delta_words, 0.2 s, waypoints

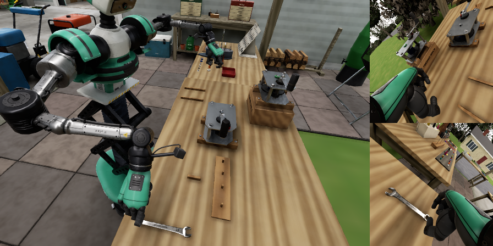R -90 537 261, 0 100 0, -12 0 -99, 13, tips 17 27 107, 17 67 108, 7 43 75, -10 40 66, -21 40 59. L 196 424 1084, 0 100 0, -72 0 70, 21, tips 17 -22 107, 17 -72 108, 6 -44 74, -10 -40 66, -22 -39 59. Base. Camera 1447, 3 62 78, 100 -5 0

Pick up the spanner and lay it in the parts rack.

R left 7 down 26 near 7 cw 3 open 1t500500500i500500500m500500500r500499499l500500499 L right 0 close 1t500500500i500501500m500500500r500500500l500500499
